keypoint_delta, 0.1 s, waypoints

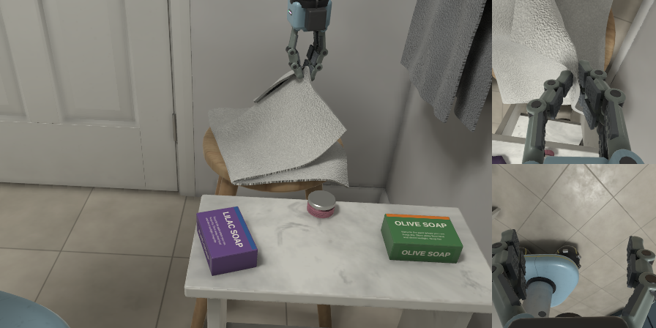R -260 259 -218, -1 100 0, -73 0 -68, 104. L 124 360 859, 3 100 7, 98 -5 21, 4. Camera 955, 2 56 83, 100 -4 0

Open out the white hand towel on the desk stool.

R499500500502500500502500500 L500500500496500498504500500
